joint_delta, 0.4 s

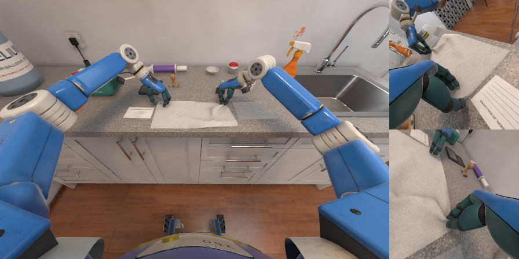R joints 55 47 -34 88 74 -73 -8, 653 -145 933, 0 1 -100, 68 74 0, 0, tips 15 42 125, 22 53 126, 5 52 126. L joints 73 48 -57 62 112 -84 -71, 647 171 931, 2 6 -100, 13 99 6, 32, tips 15 -23 124, 21 -70 126, 5 -70 125. Torso joints 538. Base. Head 0 49. Camera 133 0 1326, 66 0 -75, 0 -100 0

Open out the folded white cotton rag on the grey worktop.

Rt504532485i497479490m500490494 L496496501495501500495498t500498500i500502500m500503500 B500500500
